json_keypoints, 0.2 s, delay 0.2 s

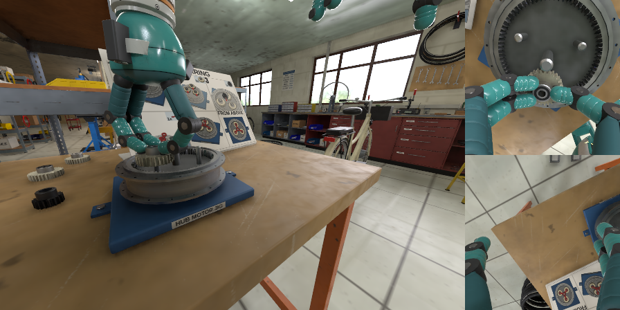R 370 -237 245, 0 0 -100, 0 100 0, 126, tips 0 -75 146, 12 74 147, -12 74 147. L 413 38 74, 5 7 -100, -55 -83 -9, 13, tips 0 17 129, 12 -12 130, -12 -14 131. Base. Camera 190 -20 130, 94 -21 -28, -22 -98 0
{"right": {"points": [370.0, -237.2, 365.3, 369.9, -310.1, 245.2, 370.1, -164.0, 245.3], "thumb": [0.0, -74.9, 145.6], "index": [11.5, 73.6, 146.7], "middle": [-11.5, 73.6, 146.7]}, "left": {"points": [407.4, 29.3, 193.0, 404.2, 24.5, 72.0, 422.4, 52.1, 75.0], "thumb": [0.0, 17.1, 129.4], "index": [11.5, -12.1, 130.3], "middle": [-11.5, -14.2, 131.3]}, "base": [0.0, 0.0, 0.000]}

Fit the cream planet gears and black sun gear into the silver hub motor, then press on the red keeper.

{"right": {"points": [370.1, -237.2, 365.2, 370.0, -310.1, 245.1, 370.3, -164.0, 245.3]}, "left": {"points": [407.2, 29.3, 183.2, 407.7, 29.9, 62.8, 418.6, 46.5, 64.6], "thumb": [0.0, 11.1, 127.1], "index": [11.5, -7.7, 127.8], "middle": [-11.5, -8.0, 128.1]}, "base": [-0.2, 0.0, 0.000]}
